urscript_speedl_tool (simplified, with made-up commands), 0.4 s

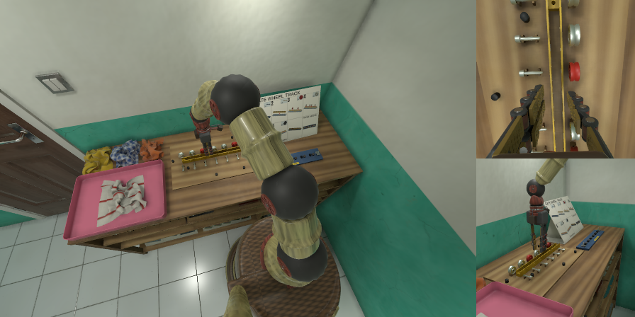R -164 842 572, 0 100 0, -24 0 97, 36. Base. Camera 931, 0 85 52, 100 0 0

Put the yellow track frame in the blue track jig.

speedl(in_tool([0.002, 0.002, 0.026, 0.00, 0.00, 0.00]), a=5)
rq_move(186)
set_base([0.000, 0.000, 0.000])
